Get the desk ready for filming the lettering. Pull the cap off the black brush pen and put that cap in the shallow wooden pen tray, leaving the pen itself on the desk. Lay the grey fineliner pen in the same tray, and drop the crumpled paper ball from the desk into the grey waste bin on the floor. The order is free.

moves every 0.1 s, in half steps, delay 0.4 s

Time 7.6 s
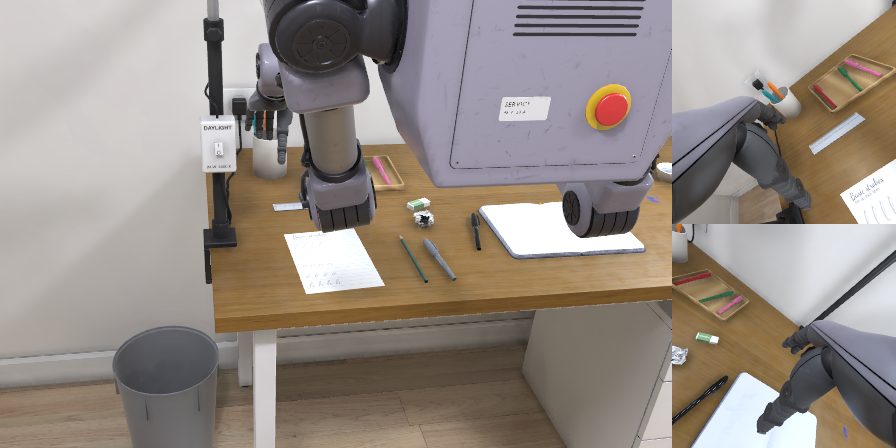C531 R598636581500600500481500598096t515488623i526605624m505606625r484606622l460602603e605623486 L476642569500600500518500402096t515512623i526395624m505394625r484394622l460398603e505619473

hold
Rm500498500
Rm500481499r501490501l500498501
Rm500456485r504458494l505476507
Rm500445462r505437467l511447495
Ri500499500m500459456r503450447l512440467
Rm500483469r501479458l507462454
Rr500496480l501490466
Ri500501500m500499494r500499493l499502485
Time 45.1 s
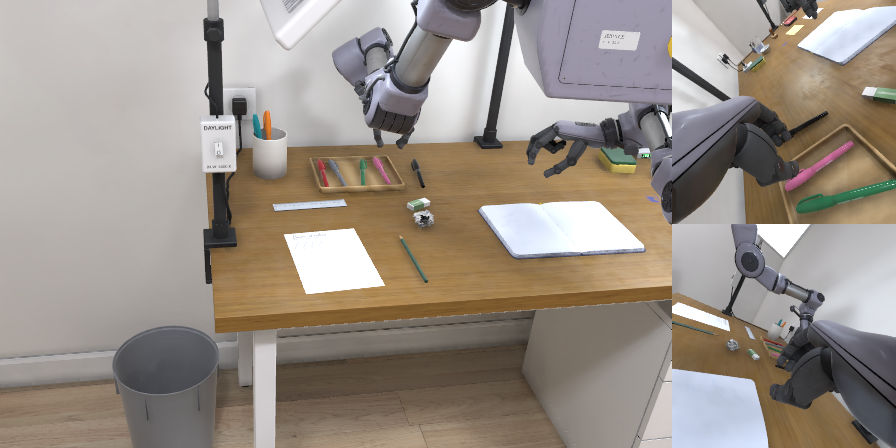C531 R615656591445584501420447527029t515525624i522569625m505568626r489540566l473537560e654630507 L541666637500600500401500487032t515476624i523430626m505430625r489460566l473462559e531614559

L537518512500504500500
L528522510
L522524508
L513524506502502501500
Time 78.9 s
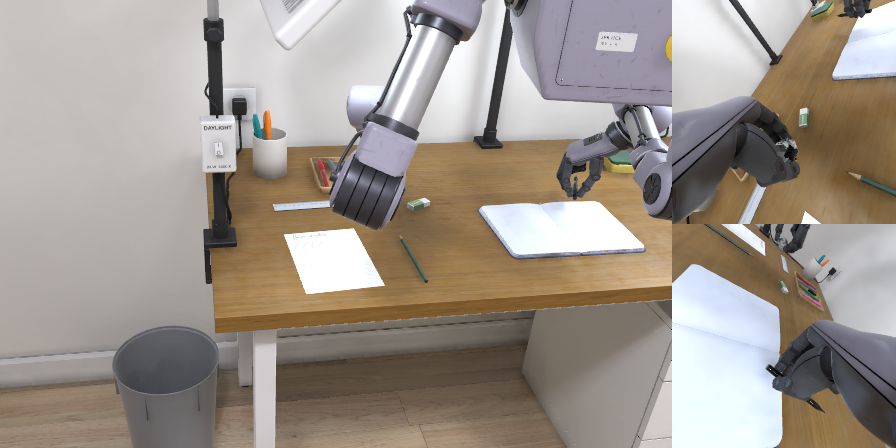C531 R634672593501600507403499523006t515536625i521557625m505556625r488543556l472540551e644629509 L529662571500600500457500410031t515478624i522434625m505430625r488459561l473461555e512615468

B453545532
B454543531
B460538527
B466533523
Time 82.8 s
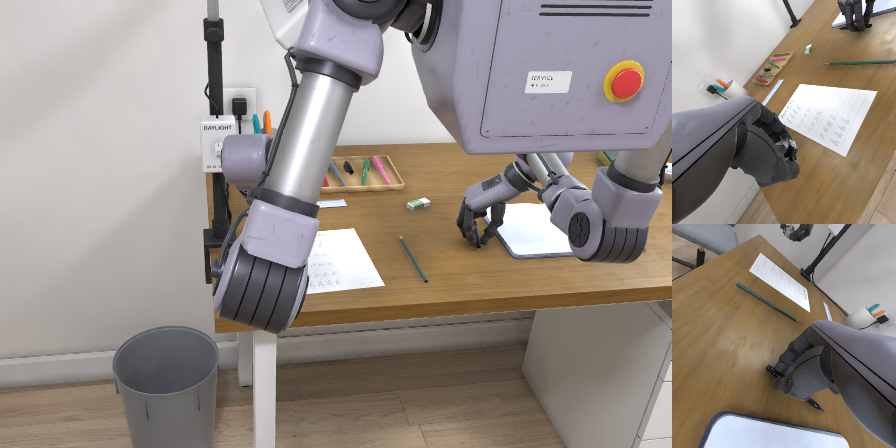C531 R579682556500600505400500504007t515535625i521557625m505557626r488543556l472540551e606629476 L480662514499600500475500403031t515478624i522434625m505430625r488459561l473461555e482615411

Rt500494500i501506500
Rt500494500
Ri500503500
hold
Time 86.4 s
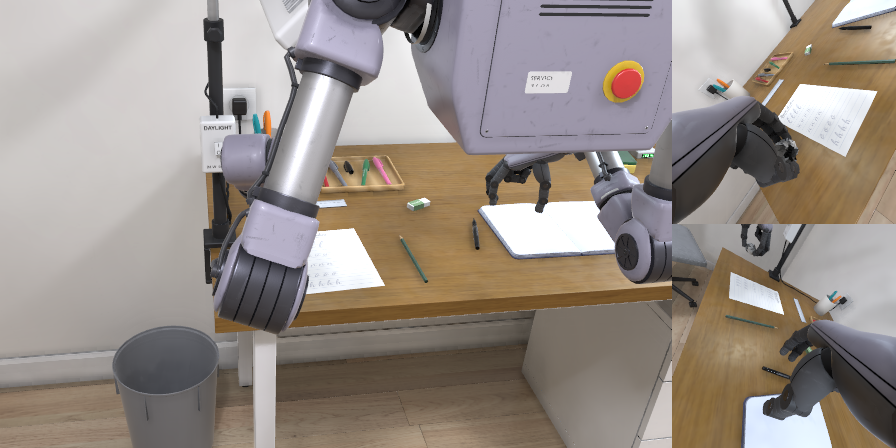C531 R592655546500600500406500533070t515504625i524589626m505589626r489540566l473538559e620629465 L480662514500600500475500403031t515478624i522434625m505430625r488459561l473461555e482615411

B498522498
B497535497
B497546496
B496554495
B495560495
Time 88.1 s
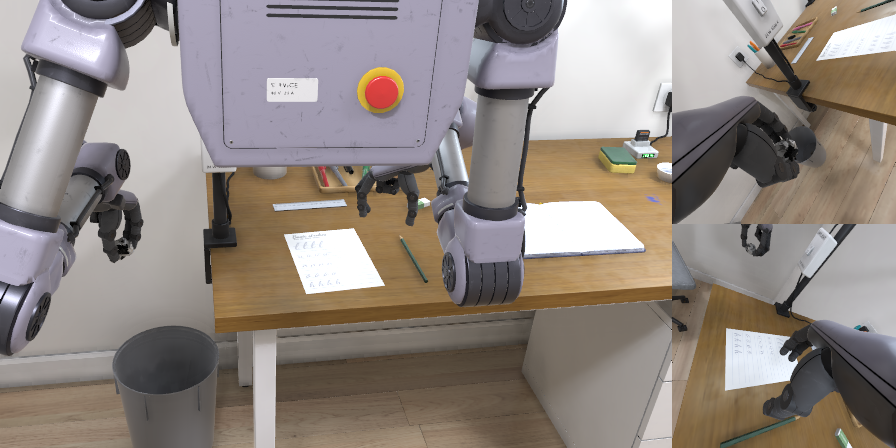C531 R525655528499600500407500537070t515504625i524589626m505589626r489540566l473538559e548629445 L412662501499600500471500404031t515478624i522434625m505430625r488459561l473461555e409615397

B507521469
B510533455
B513541444
B516548434
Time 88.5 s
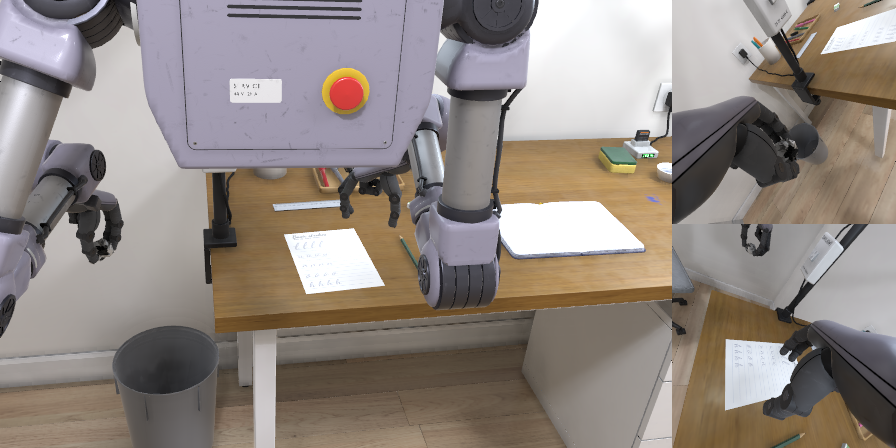C531 R522655526500600500408500538070t515504625i524589626m505589626r489540566l473538559e544629443 L408662500500600500470500405031t515478624i522434625m505430625r488459561l473461555e404615398

B518553427
B518554425
B519555423
B518551427
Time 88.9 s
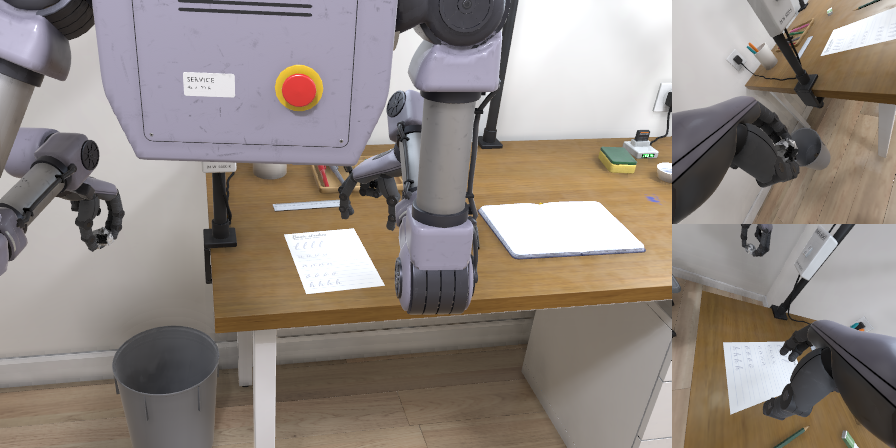C531 R520655524499600500414500551070t515504625i524589626m505589626r489540566l473538559e528629438 L404662514499600500457500410031t515478624i522434625m505430625r488459561l473461555e383615416

B516547433
Lt499497500i500503500m500501500 B514541443
B511533454
B507524466
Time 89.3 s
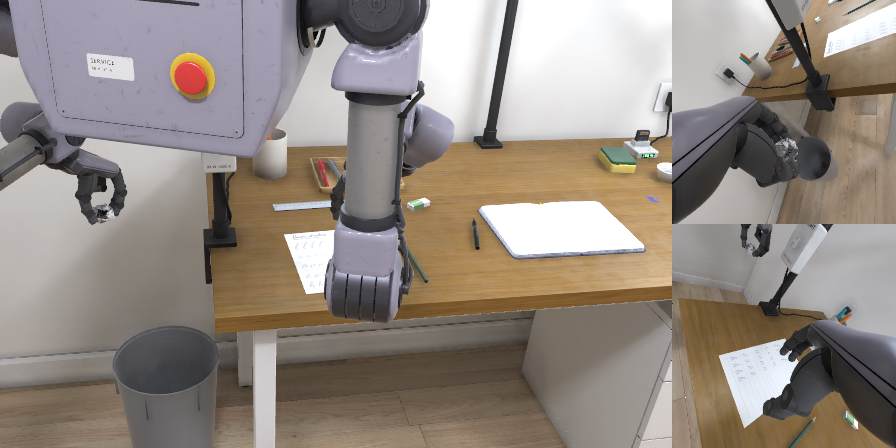C531 R514655521499600500427499568070t515504625i524589626m505589626r489540566l473538559e505629434 L399662536499600500438500421031t515478624i522434625m505430625r488459561l473461555e358615445

Lt500495499i500504499m500503500 B504513480
hold
hold
hold
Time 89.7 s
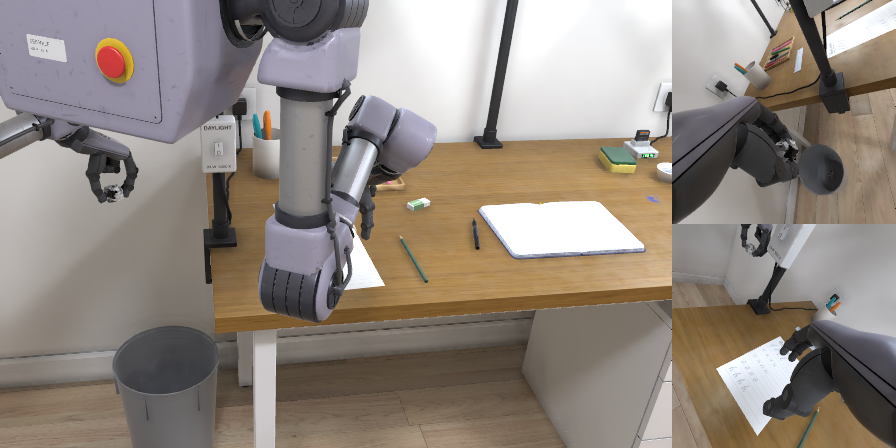C531 R511655519499600500438499579070t515504625i524589626m505589626r489540566l473538559e489629435 L399662553499600500426500432031t514478625i522434625m505430625r488459561l473461555e345615466

hold
Lt502495499
hold
hold
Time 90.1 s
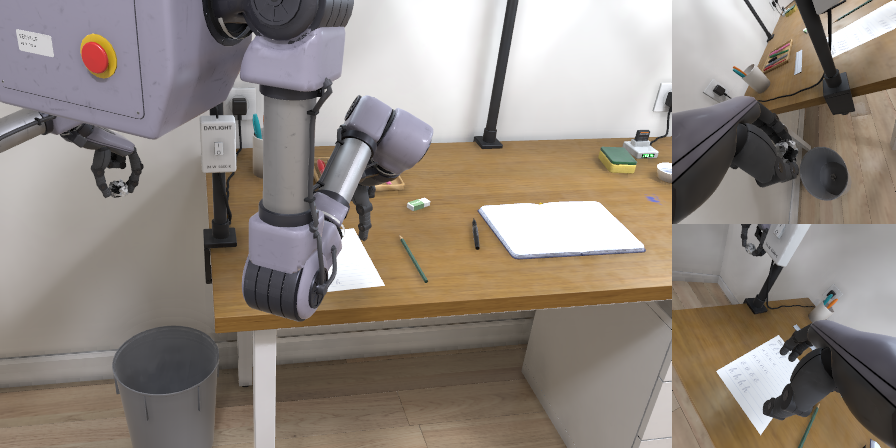C531 R511655519500600500440500580070t515504625i524589626m505589626r489540566l473538559e488629435 L400662555500600500425500434030t514478624i522435625m505430625r488459561l473461555e345615468

hold
L500502506
L502506510
L501512517
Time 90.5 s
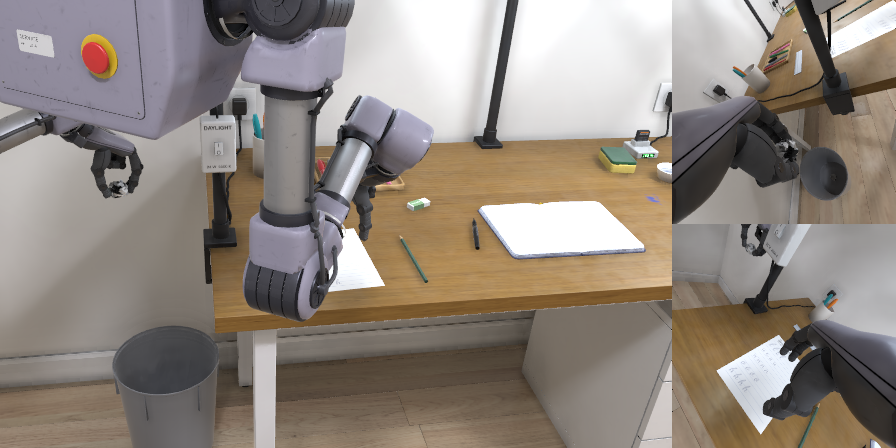C531 R511655519500600500440500580070t515504625i524589626m505589626r489540566l473538559e488629435 L400662555500600500425500434030t515478624i522435625m505431625r488459561l473461555e345615468

L501518524500498500500
L503524531
L504532535500496500500
L506540536500496500500
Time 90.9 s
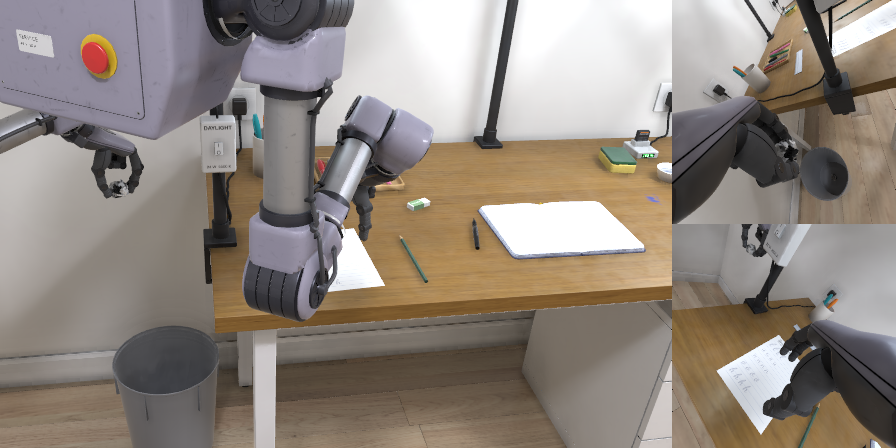C531 R511655519500600500440500580070t515504625i524589626m505589626r489540566l473538559e488629436 L400663556500600500425500434030t515478624i522435625m505431625r488459561l473461555e345616470

L505546538500496500500
L505552538500496500500
L503562539t500494499m500502499l500500499
L506568536502496501500i500504499r500500499
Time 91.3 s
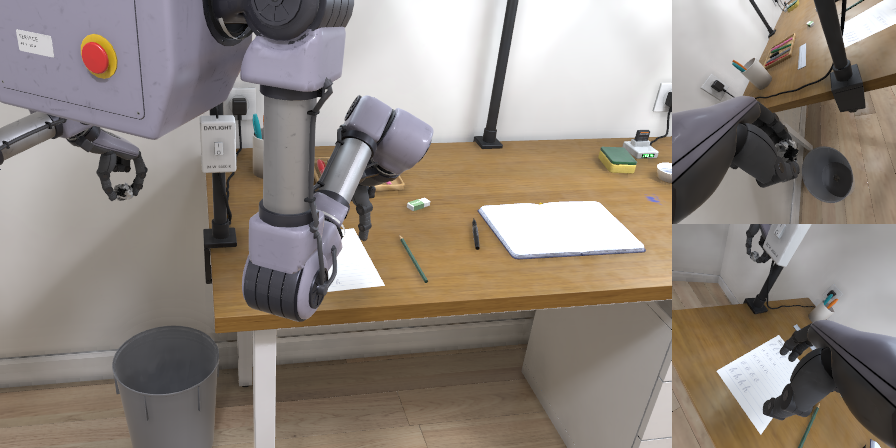C531 R511655519500600500440500580070t515504625i524589626m505589626r489540566l473538559e488629436 L401669563500600500426500432030t515478624i522435625m505431625r488459561l473461555e350620475

L507570535503494500500l500500499
L507574532501494498500
L506576531500496500500r500499499l500500499
L505578528502496501500
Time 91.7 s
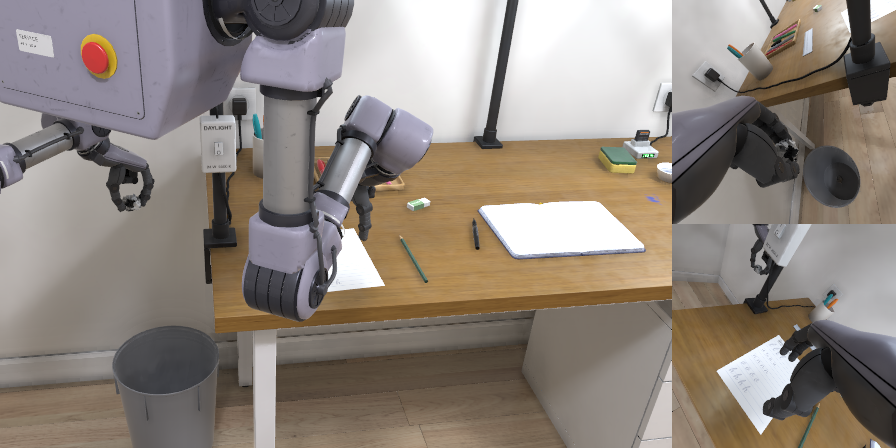C531 R511655519500600500440500580070t515504625i524589626m505589626r489540566l473538559e488629436 L402681571500600500428500431030t515478624i522435625m505431625r488459561l473461555e358624481

L505580525502494501500
L505580519
L505580519500496500500
L507574519500496500500
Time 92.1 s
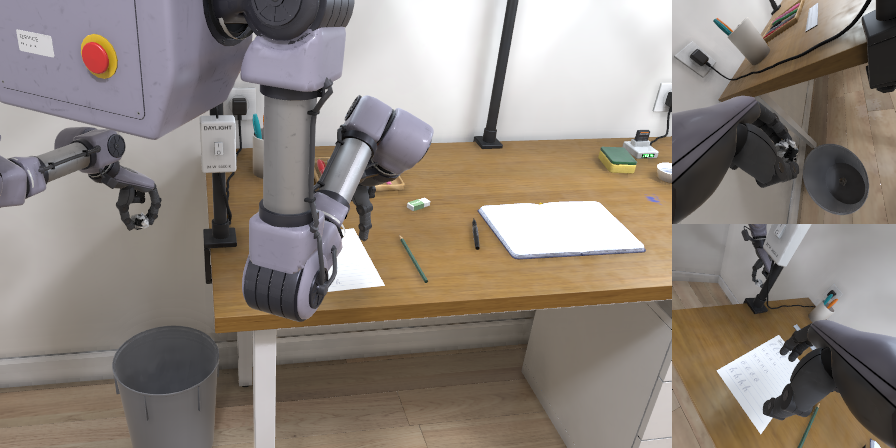C531 R511655519500600500440500580070t515504625i524589626m505589626r489540566l473538559e488629436 L403697578500600500430500428029t515478624i522435625m505431625r488458559l473461554e366627487

L506572518502494501500
L506566515
L504562511502496501500
L504556511
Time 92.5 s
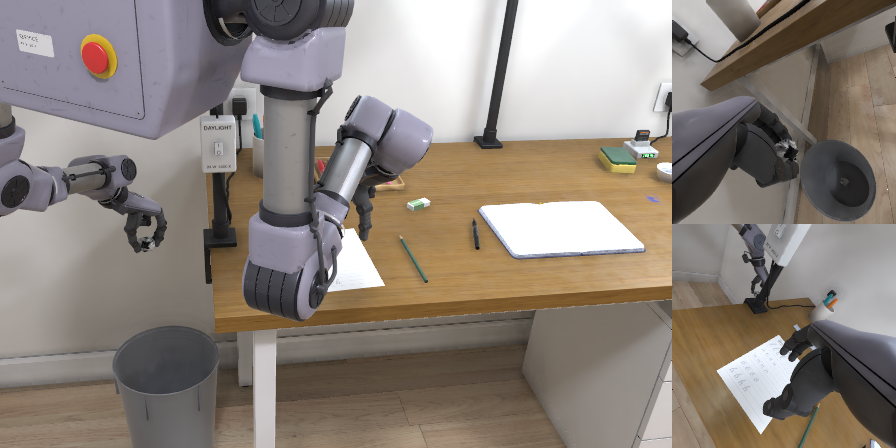C531 R511655519500600500440500580070t515504625i524589626m505589626r489540566l473538559e488629436 L404714582500600499433500426029t515478624i522435625m505431625r488458559l473461553e374629497

L504550511500498500500
L504540508500498500500
L502532507500498500500
L500524503500498500500
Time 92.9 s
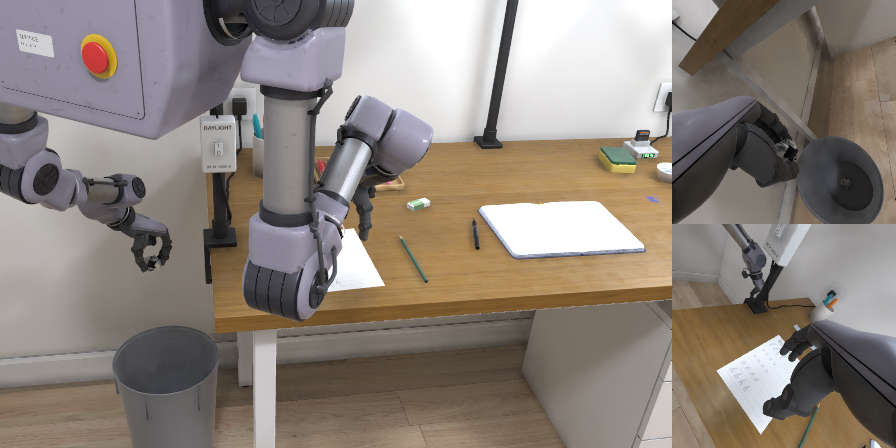C531 R511655519500600500440500580070t515504625i524589626m505589626r489540566l473538559e488629436 L405728585500600500435500424029t515478624i522435625m505431625r488458559l473461553e382628508

L500512503
L500506500
L500502500
hold
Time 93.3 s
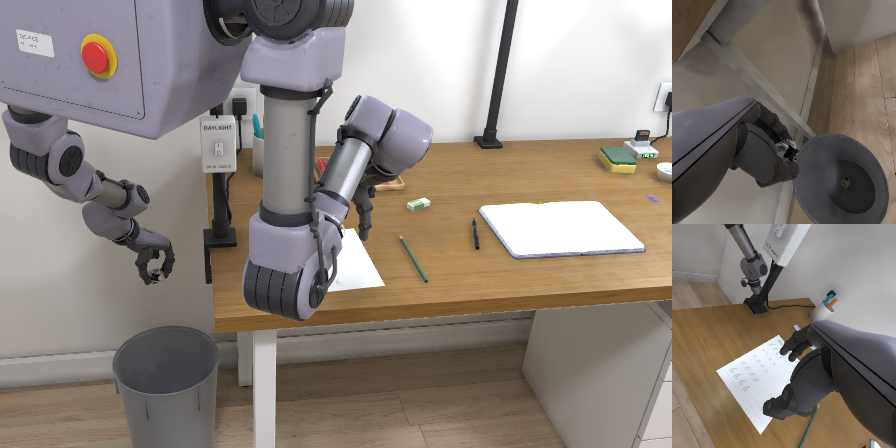C531 R511655519500600500440500580070t515504625i524589626m505589626r489540566l473538559e488629436 L406736587500600500436500423029t515478624i522435625m505431625r488458559l473461553e386625519

hold
hold
hold
L502500501
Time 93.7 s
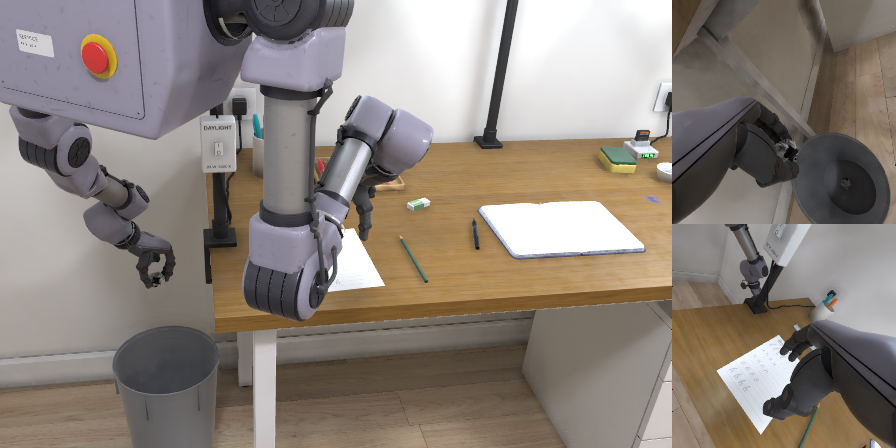C531 R511655519500600500440500580070t515504625i524589626m505589626r489540566l473538559e488629435 L406737587500600500436500423029t515478624i522435625m505431625r488458559l473461553e387624521

L503502500
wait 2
L500500500
hold
Lt501497500i500502500m500501500
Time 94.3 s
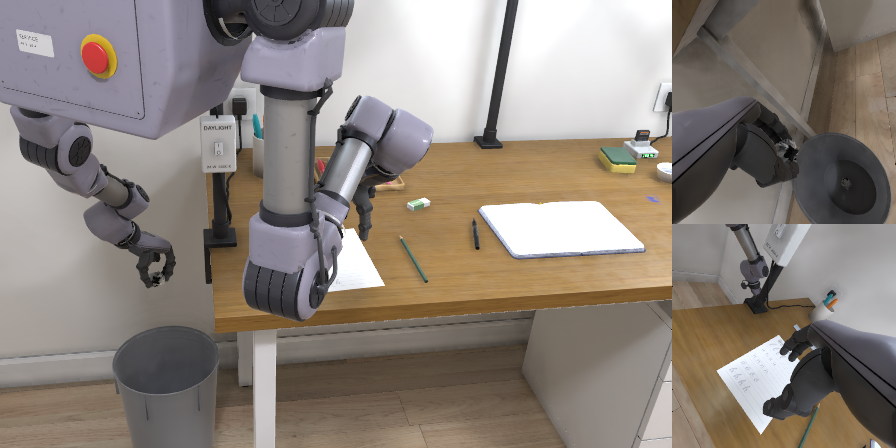C531 R511655519500600500440500580070t515504625i524589626m505589626r489540566l473538559e488629436 L406737587500600500436500423029t515478624i522435625m505431625r488458559l473461553e387624521

Lt500501500i500501500m500501500
Li500499500m500499500
hold
Lt500501500i500498500m500498500
Li500498500m500498500
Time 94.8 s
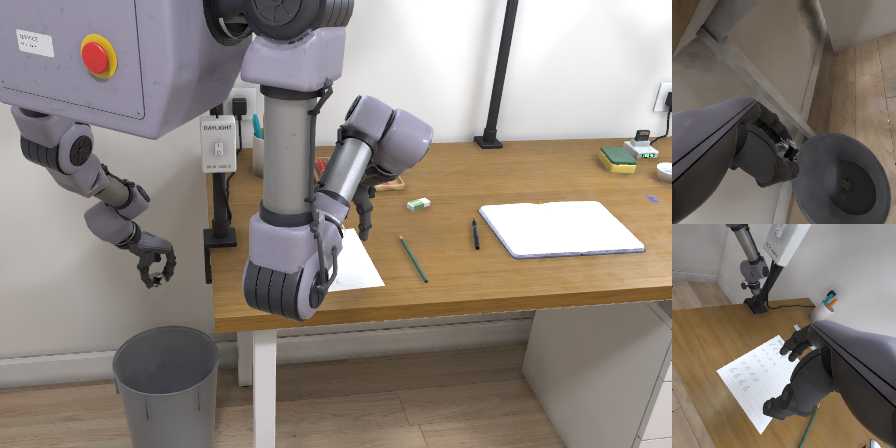C531 R511655519500600500440500580070t515504625i524589626m505589626r489540566l473538559e488629436 L406737587500600500436500423030t515478624i522435625m505431625r488458559l473461553e387624521

Lt500505500i500495500m500495500
Lt500507500i501488500m500492500r500501503l500501503
Lt500510500i501486500m500490500r500501505l500501504
Lt500511500i501486500m500489500r500501505l500501505
Lt500511500i501488500m500489500r500501504
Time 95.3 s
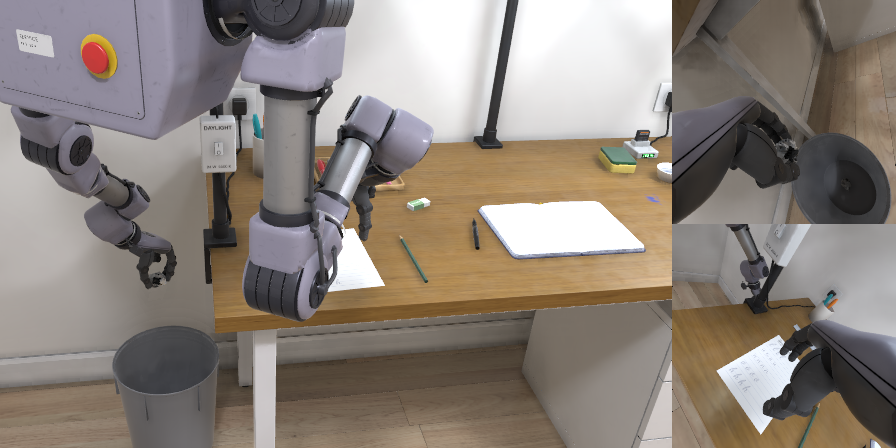C531 R511655519500600500440500580070t515504625i524589626m505589626r489540566l473538559e488629436 L406737587500600500436500423036t515481624i522432625m505428625r488458559l473461553e387624521

Lt500507500
Lt500502500
hold
hold
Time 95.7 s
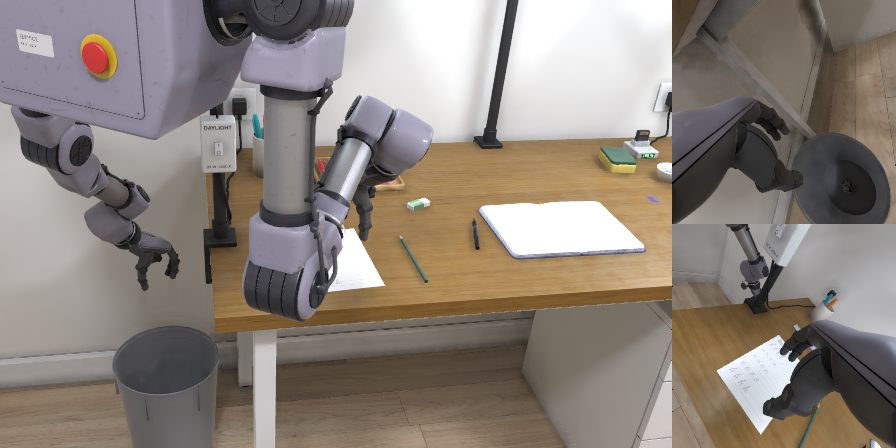C531 R511655519500600500440500580070t515504625i524589626m505589626r489540566l473538559e488629436 L406737587500600500436500423064t515494624i524415626m505414625r489459565l473463559e387624521

hold
hold
Rt500497500i500503500m500504500 L498494499t500503500i500497500m500497500
Rt500493500i501507500m500507500 L500486497t500507500i501493500m500493500
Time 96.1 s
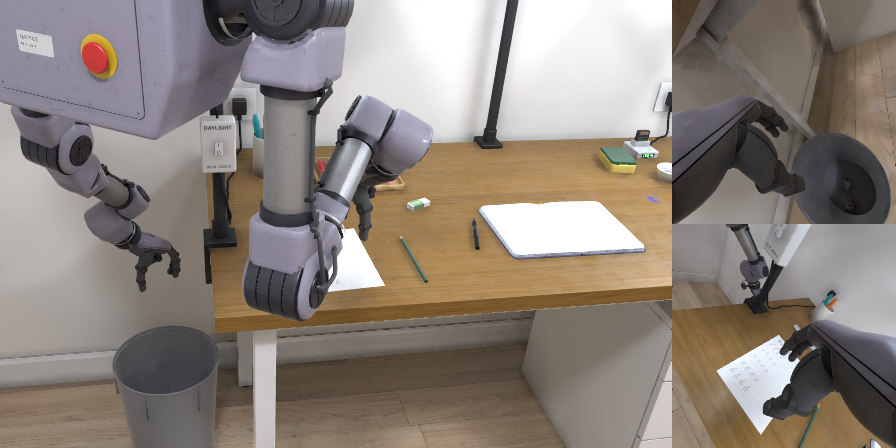C531 R511655519500600500440500580070t515504625i524589626m505589626r489540566l473538559e488629436 L406737587500600500436500423070t515496624i524411625m505411625r489460566l473463559e387624521

Rt500490500i501510500m500510500 L498474493t500509500i501491500m500491500
Rt500489499m500511499 L496462492500502500500t500510500i501490500m500490500
Rt501491498i501509499m500510499 L495450488t500510499m500489500
L494440485i501494499
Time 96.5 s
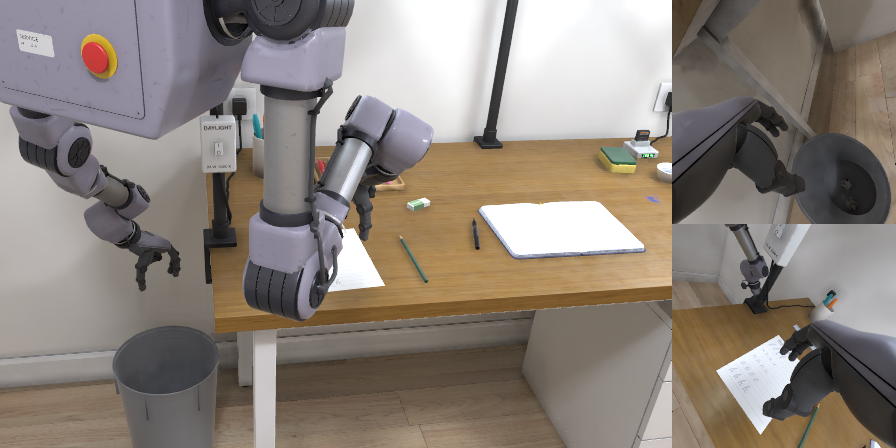C531 R511655519500600500440500580077t515501625i525593626m505593626r489540566l473538559e488629436 L406736587500600500436500423076t515499624i525408626m505408625r489460566l473463559e386625518

L494432482500502500500m500496500
L494428479
Rt500499500 L492422478500504500500
L491420474
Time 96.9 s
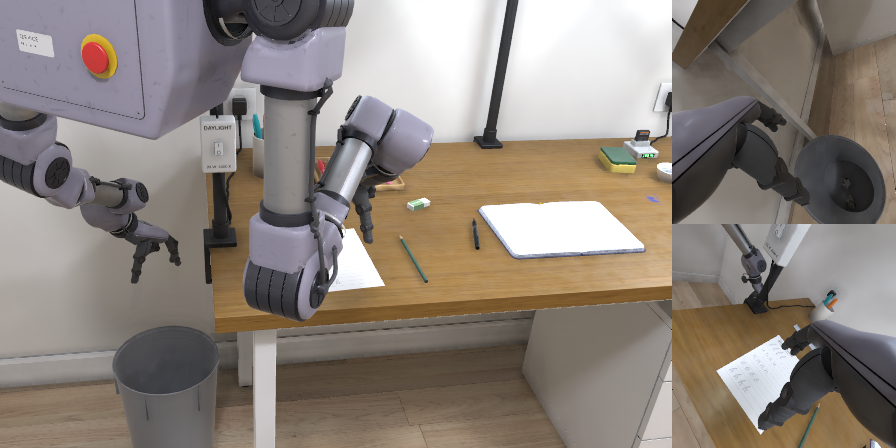C531 R511655519499600500440500580096t515489623i526605625m505605625r489540566l473538559e488629436 L405726585500600500436500424096t514511623i526397625m505394625r489460566l473463559e380628504

L490414468500504500500
L490416465500504497500
L491420464498504499500
L492420462498504499500
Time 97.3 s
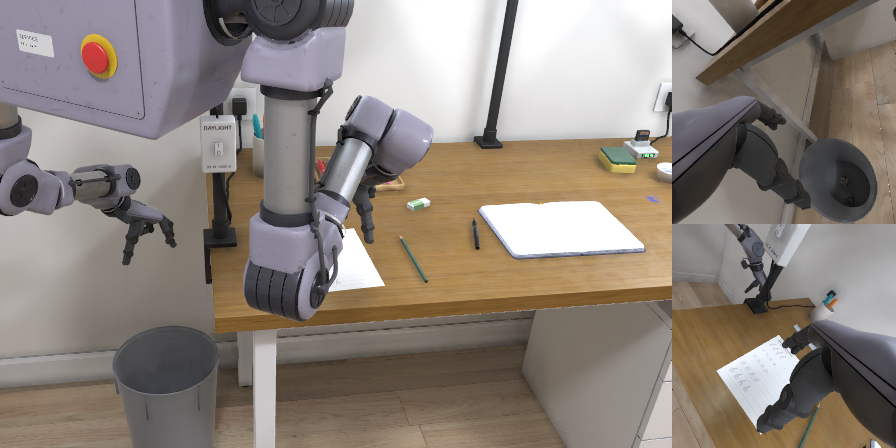C531 R511655519499600500440500580096t515488623i526605625m505606625r489540566l473538559e488629435 L404710580499600500434500425096t515512623i526396625m505394625r489460566l473463559e372628491

L494424461
L492428460498504499500
L494438461
L494446464
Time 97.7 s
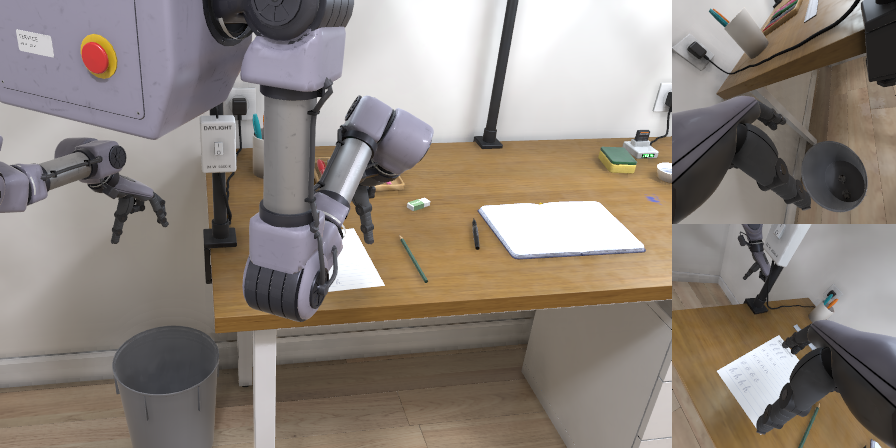C531 R511655519499600500440500580096t515488623i526605625m505606625r489540566l473538559e488629435 L402692572500600500432500426096t515512623i526396625m505394625r489460566l473463559e363626480

L496456468500502500500
L496464471500504500500
L498474480
L497484487
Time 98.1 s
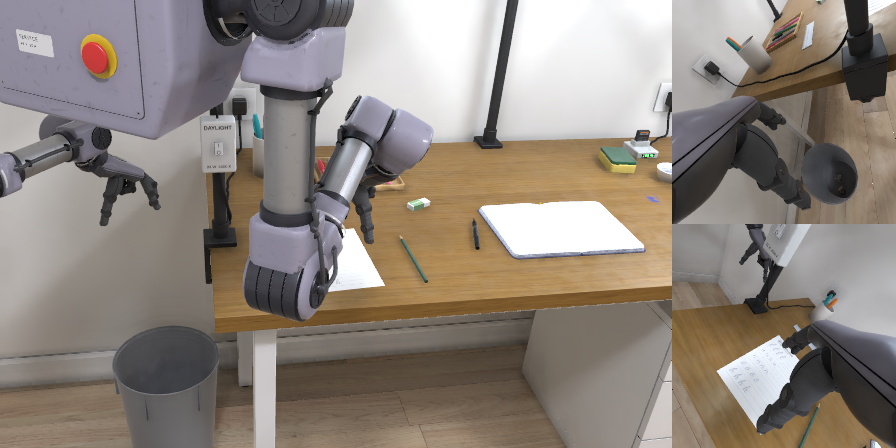C531 R511655519499600500440500580096t515488623i526605625m505606625r489540566l473538559e488629435 L401679564500600500431500427096t515512623i526396625m505394625r489460566l473463559e355622472

L500492494
hold
hold
hold
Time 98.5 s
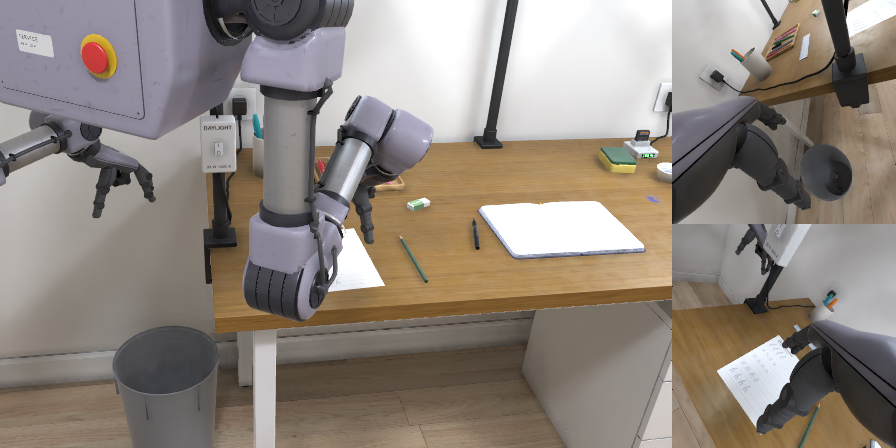C531 R511655519500600500440500580096t515488623i526605625m505606625r489540566l473538559e488629436 L400673560500600501430500429096t515512623i526396625m505394625r489460566l473463559e351619469

hold
hold
hold
hold
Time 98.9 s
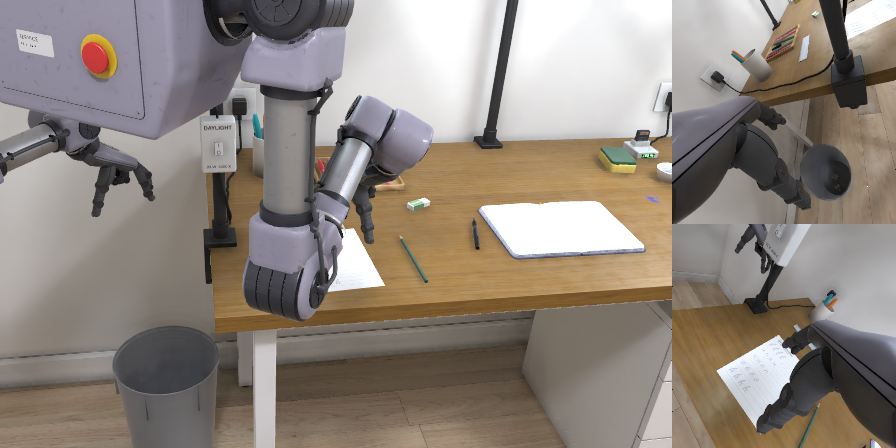C531 R511655519500600500440500580096t515488623i526605625m505606625r489540566l473538559e488629436 L400672559500600500430500429096t515512623i526396625m505394625r489460566l473463559e351619469

hold
hold
hold
hold
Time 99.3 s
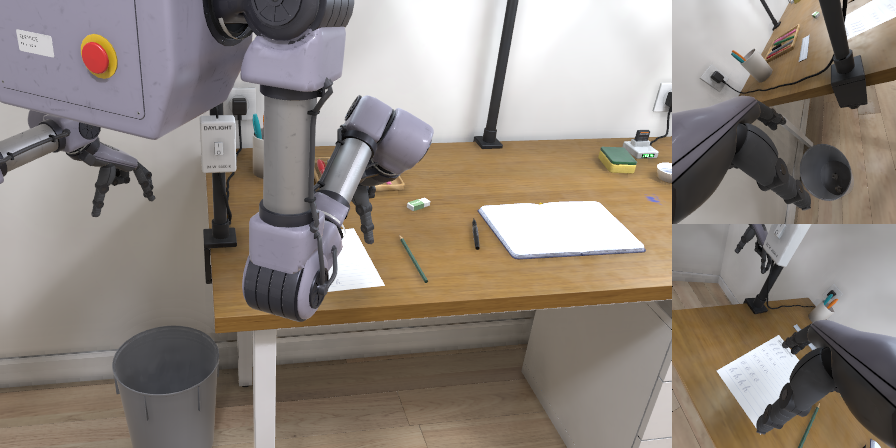C531 R511655519500600500440500580096t515488623i526605625m505606625r489540566l473538559e488629436 L400672559500600500430500429096t515512623i526396625m505394625r489460566l473463559e351619469

done
